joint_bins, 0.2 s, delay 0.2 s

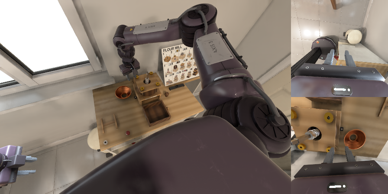R joints 103 32 -118 78 -71 9 137, 586 -233 199, 9 -7 -99, 2 100 -7, 35. L joints 118 80 -125 124 -81 0 33, 364 340 212, 1 0 -100, 98 -17 1, 35. Torso joints 864. Base. Head -33 56. Camera 115 -38 712, 47 -30 -83, -54 -84 0

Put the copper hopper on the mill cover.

127 112 120 140 133 107 119 54 128 128 128 128 128 128 128 80 129 128 128 128 128 128
